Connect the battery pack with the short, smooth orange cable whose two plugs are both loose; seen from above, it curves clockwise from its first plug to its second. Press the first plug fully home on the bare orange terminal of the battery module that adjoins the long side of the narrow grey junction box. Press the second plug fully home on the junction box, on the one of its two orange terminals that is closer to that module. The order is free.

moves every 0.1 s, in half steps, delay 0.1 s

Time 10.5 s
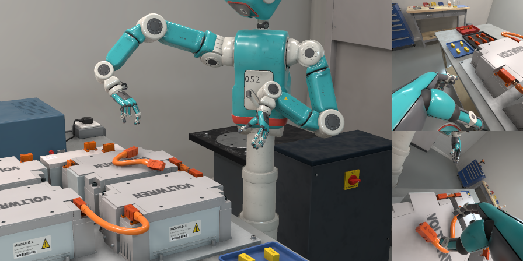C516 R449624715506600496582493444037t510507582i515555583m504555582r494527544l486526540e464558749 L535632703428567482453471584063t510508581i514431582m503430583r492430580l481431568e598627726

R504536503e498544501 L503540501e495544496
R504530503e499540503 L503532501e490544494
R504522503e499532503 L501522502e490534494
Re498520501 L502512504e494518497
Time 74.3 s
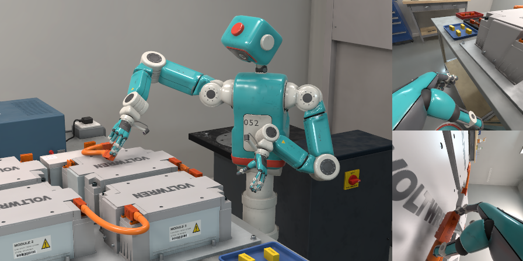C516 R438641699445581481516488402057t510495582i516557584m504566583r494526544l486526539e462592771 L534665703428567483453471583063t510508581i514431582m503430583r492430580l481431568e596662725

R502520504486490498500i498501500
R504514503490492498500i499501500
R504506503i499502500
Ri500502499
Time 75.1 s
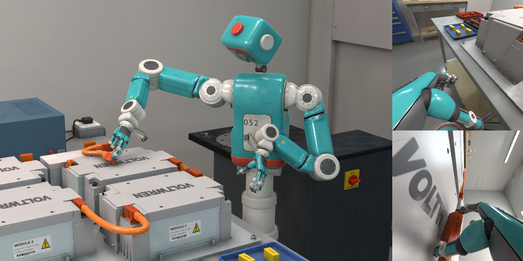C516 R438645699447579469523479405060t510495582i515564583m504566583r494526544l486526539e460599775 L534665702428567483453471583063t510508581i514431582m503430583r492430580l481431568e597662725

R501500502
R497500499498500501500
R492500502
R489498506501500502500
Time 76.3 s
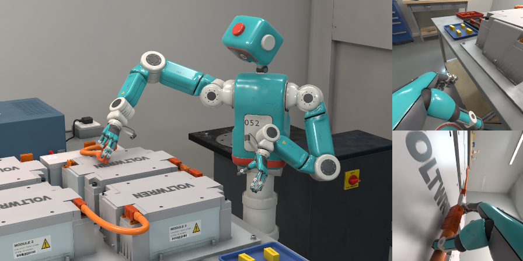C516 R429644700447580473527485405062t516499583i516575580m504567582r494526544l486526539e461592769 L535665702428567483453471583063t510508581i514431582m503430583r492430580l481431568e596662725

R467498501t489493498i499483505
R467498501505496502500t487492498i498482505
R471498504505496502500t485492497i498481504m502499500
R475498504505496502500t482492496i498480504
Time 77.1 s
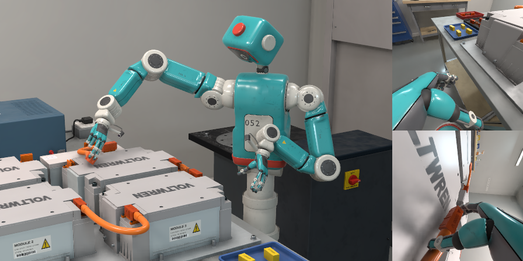C516 R421644698448582476529491405061t521496582i515570582m502565583r494526544l486526539e463588757 L535665702428567483453471583063t510508581i514431582m503430583r492430580l481431568e596662725

hold
Rt476493495i499478503m505503500
R492500511t477493495i499477503
R490500512502496504500t477493495
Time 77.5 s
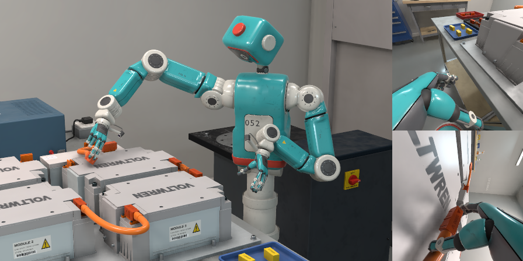C516 R421643698448582476529490405062t519496582i516570582m503565583r494526544l486526539e463588757 L535665702428567483453471583063t510508581i514431582m503430583r492430580l481431568e596662725

R485502515500494504500t475493494i499476502m505503499
R481502516501492506500t474493494m506503499
R478502518502492508500i498475502m506504499
R477500521502492508500i498475502
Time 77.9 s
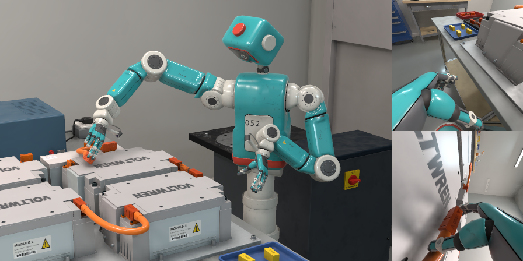C516 R420643698447581474531490406062t519495582i516569582m503565583r494526544l486526539e462589757 L535665702428567483453471583063t510508581i514431582m503430583r492430580l481431568e596662725

R475500522502490508500i498474502
R475500522502490508500t472492493m506504499
R475502522504490507500i498472502
R476502524504490507500t471491493
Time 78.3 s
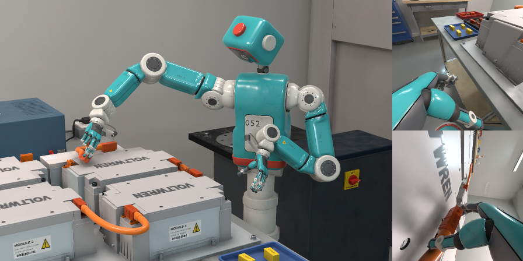C516 R416643700445578472535491407061t521497582i516570582m503566583r494526544l486526539e461591758 L535665702428567483453471583063t510508581i514431582m503430583r492430580l481431568e596662725

R478502523502490508500t469490492i498471502m507503499
R482502521m508503499
R485500519504494507500t468489492
Rt468488492
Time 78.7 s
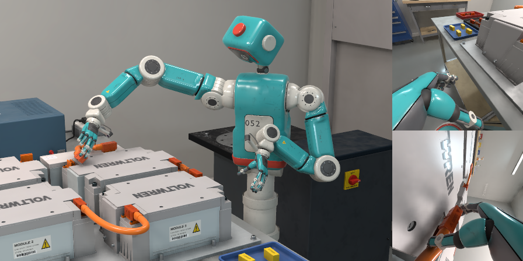C516 R413643701444577470537491408061t523498582i517571582m503567583r494526544l486526539e461593758 L535665702428567483453471583063t510508581i514431582m503430583r492430580l481431568e596662725

R493500517505494504500t468487492m509503499
Rt468486491i497470501
Rt467486491
Rt467485491m510502499
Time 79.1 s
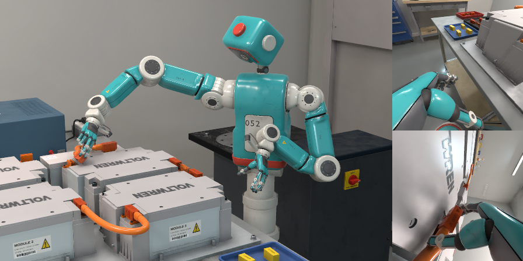C516 R413643701443576469538491408060t523498582i516571582m503567583r494526544l486526539e461593758 L535665702428567483453471583063t510508581i514431582m503430583r492430580l481431568e596662725

R490500519t467485490
R488500524504494503500
R484502531t467484489
R482502534502492504500t467483489m511502498
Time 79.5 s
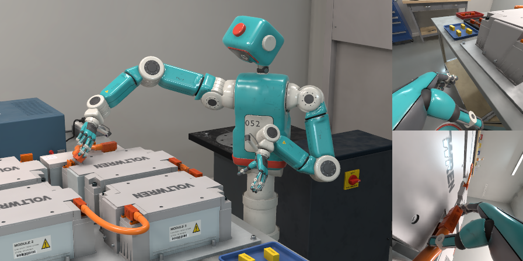C516 R412643702444577469538491408060t523498582i516570582m503567583r494526544l486526539e460593758 L535665702428567483453471583063t510508581i514431582m503430583r492430580l481431568e596662725

R482502539502494504500
R485502540
R487502532503498501500t482482488i500505501m498498501
R490506519503500501500t492482490i501520500m493498501
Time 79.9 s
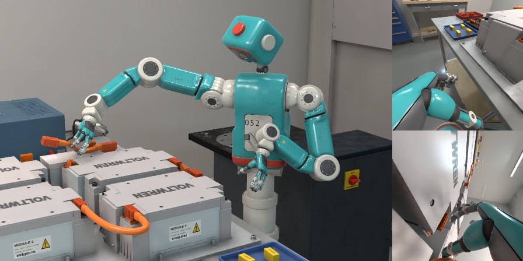C516 R409643708443576468540490409046t497500581i514542583m513569581r494526544l486526539e460595760 L535665703428567483453471583063t510508581i514431582m503430583r492430580l481431568e596662725

R491510514505502502500t498483492i502522499m492498501
R492512511508504503500t502483494m495499501
R489510510t507484496i501506499m498499501 L496498505500500500500
R489508510500498500500t512484497
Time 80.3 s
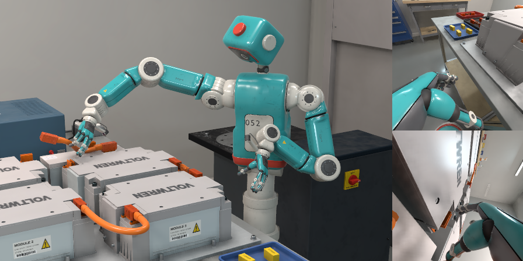C516 R409644709442576472538495408056t493500580i516565583m505567582r494526544l486526539e460594760 L535665702428567483453471583063t510508581i514431582m503430583r492430580l481431568e596662725

R487506509496496497500t514484497
R487504509496496497500t512482496
R491504509t508479495
Rt503476494
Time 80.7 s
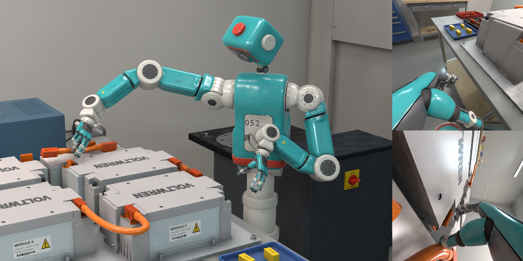C516 R407645709443576470540493409047t512509583i516566583m504566583r494526544l486526539e459596759 L535665702428567483453470583063t510508581i514431582m503430583r492430580l481431568e596662725

hold
Rt496472494
R497502511500500500500t494471494
Rt493470495
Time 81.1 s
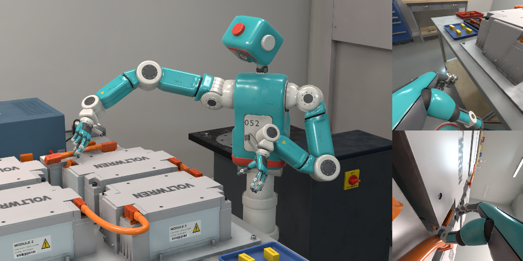C516 R407645708443576469540493409043t517513583i516566583m504566583r494526544l486526539e459597759 L535665702428567483453470583063t510508581i514431582m503430583r492430580l481431568e596662725

Rt492470495
Rt491470494
Rt490469494
Rt490468493
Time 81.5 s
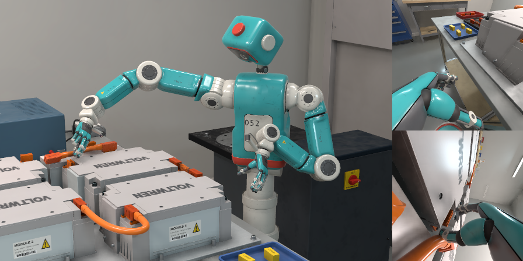C516 R407645709444576469540492409042t516514583i516566583m504566583r494526544l486526539e459597759 L535665702428567483453470583063t510508581i514431582m503430583r492430580l481431568e596662725

Rt490468493
hold
hold
hold
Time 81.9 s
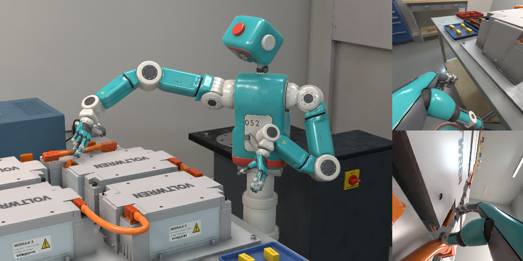C516 R407645709444576469540492409045t513511584i516566583m504566583r494526544l486526539e459597759 L535665702428567483453470583063t510508581i514431582m503430583r492430580l481431568e596662725

hold
hold
R492502511498504501500
R487502514497510499500
R482504518495516498500
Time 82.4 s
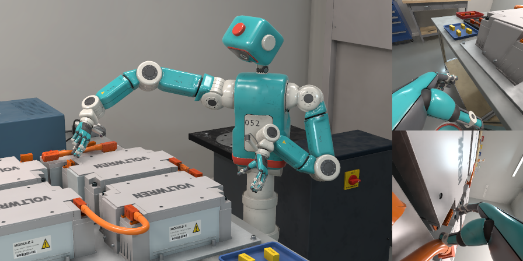C516 R407645709443576469539492408045t513511584i516566583m504566583r494526544l486526539e459597759 L535665702428567483453470583063t510508581i514431582m503430583r492430580l481431568e596662725

R478504523495520498500
R476504524496524500500
R477504525496528500500t492471493
R479504529498528501500
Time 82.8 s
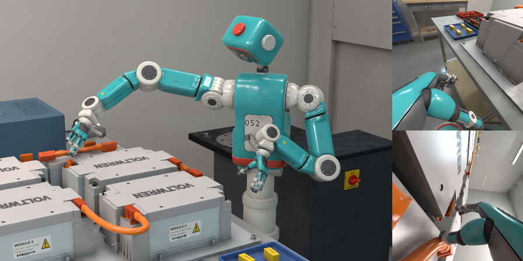C516 R403645711440576474525487404042t514514583i516566583m504566583r494526544l486526539e459598761 L535665702428567483453470583063t510508581i514431582m503430583r492430580l481431568e596662725

R480504531498526501500
R483504527500522500500
R485506524501516502500
R490506519503510501500t488461494
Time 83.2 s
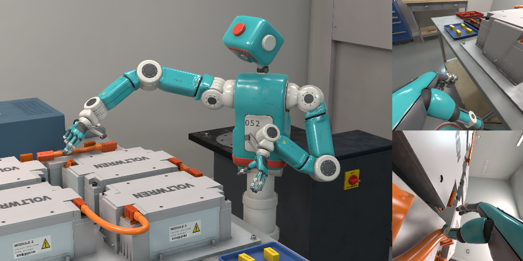C516 R401645714437576483509485402034t517522582i516566583m504566583r494526544l486526539e459597763 L535665702428567483453470583063t510508581i514431582m503430583r492430580l481431568e596662725

R493506517
R495506516503502501500
Rt487458495
Rt488457494
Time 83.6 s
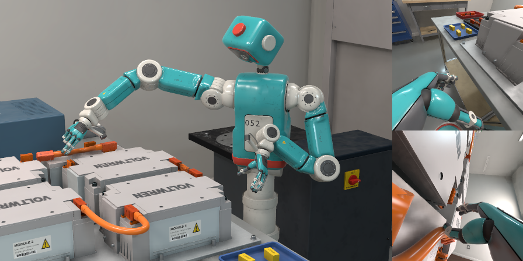C516 R400645715436576485506485401033t518523581i516566583m504566583r494526544l486526539e459597764 L535665702428567483453470583063t510508581i514431582m503430583r492430580l481431568e596662725

Rt489457494
Rt489459492
Rt489460491
Rt488460490
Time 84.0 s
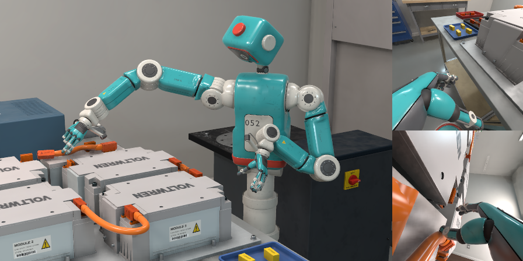C516 R400645715436576485506485401039t519517583i516566583m504566583r494526544l486526539e459597764 L535665702428567483453470583063t510508581i514431582m503430583r492430580l481431568e596662725

R496504513t488460489
Rt488460489
Rt489460488
Rt488460487
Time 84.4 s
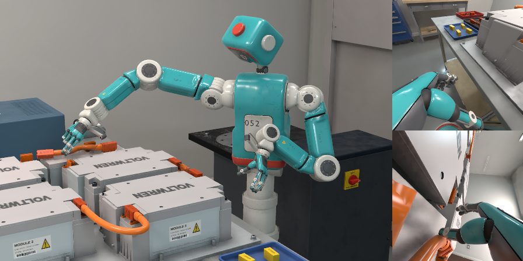C516 R400646715436576485506485401041t517515584i516566583m504566583r494526544l486526539e459597764 L535665702428567483453470583063t510508581i514431582m503430583r492430580l481431568e596662725

hold
Rt488459486
Rt487459486
Rt488459485
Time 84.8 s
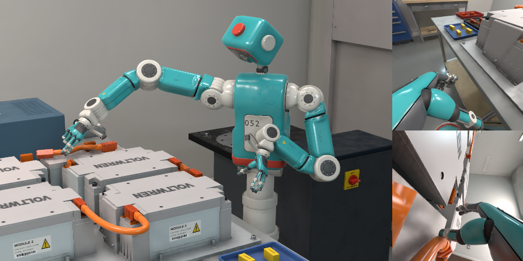C516 R400646714436576485506485401042t516514584i516566583m504566583r494526544l486526539e459597764 L535665702428567483453470583063t510508581i514431582m503430583r492430580l481431568e596662725

Rt488459485
Rt488459485
Rt487459485
hold
Rt487460485
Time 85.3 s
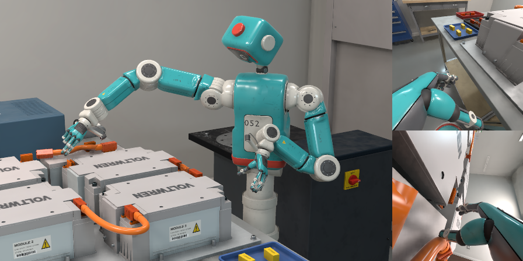C516 R400646714436575485506485401043t515513584i516566583m504566583r494526544l486526539e459597764 L535665702428567483453470583063t510508581i514431582m503430583r492430580l481431568e596662725

hold
hold
hold
hold
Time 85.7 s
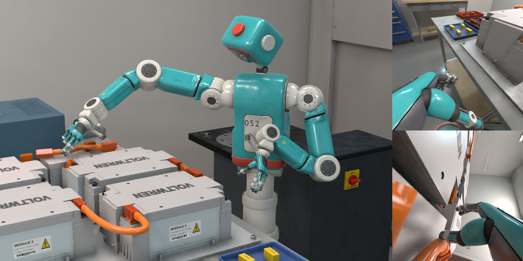C516 R400646714436576485506485401044t514512584i516566583m504566583r494526544l486526539e459597764 L535665702428567483453470583063t510508581i514431582m503430583r492430580l481431568e596662725

hold
hold
hold
hold
R500502513503496501500
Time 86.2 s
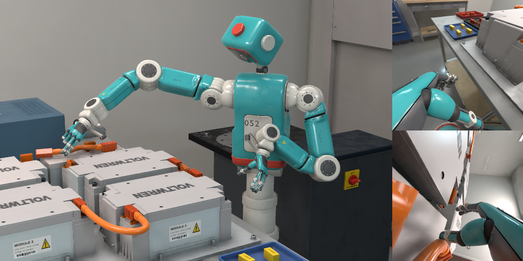C516 R400646714436575485506485401044t513512584i516566583m504566583r494526544l486526539e459597764 L535665702428567483453470583063t510508581i514431582m503430583r492430580l481431568e596662725

R505500509503490501500
R508500503503482501500
R512500498504476503500
R514502497505472502500t489464486e500502475
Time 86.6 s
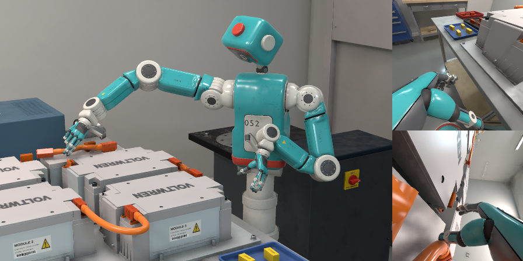C516 R401646713438575479515485402047t513509584i516566583m504566583r494526544l486526539e459597763 L535665702428567483453470583063t510508581i514431582m503430583r492430580l481431568e596662725

R516500496505470502500t490466486
R518500495505470502500
R518500495505470502500
R519500497505470502500t493470487
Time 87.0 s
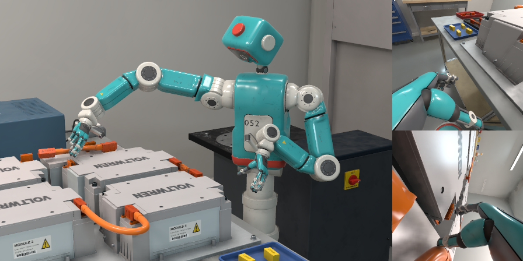C516 R406645709443576467538489408052t509504584i516566583m504566583r494526544l486526539e459598759 L535665702428567483453470583063t510508581i514431582m503430583r492430580l481431568e596662725

R518500500503470501500
R518502500503472501500
R518502500503472501500t498474488
R518502500501470502500
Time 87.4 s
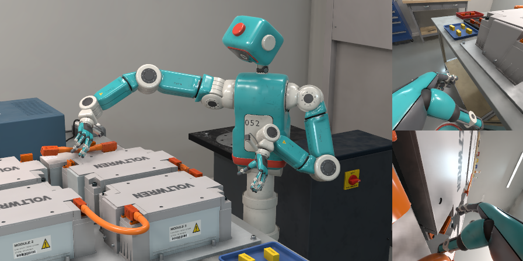C516 R410645707450576459554490416057t506499583i516566583m504566583r494526544l486526539e459599758 L535665702428567483453470583063t510508581i514431582m503430583r492430580l481431568e596662725

R517502502500470500500t501476489
R513502504500478500500
R508502507500484500500t502478490
R504500507t503479491
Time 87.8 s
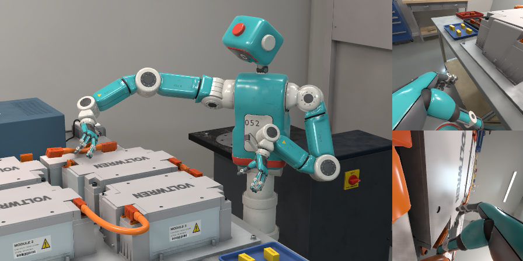C516 R414645706458576450569491428058t507498583i516566583m504566583r494526544l486526539e458602756 L535665702428567483453470583063t510508581i514431582m503430583r492430580l481431568e596662725

hold
Rt503479491
hold
Rt502477491
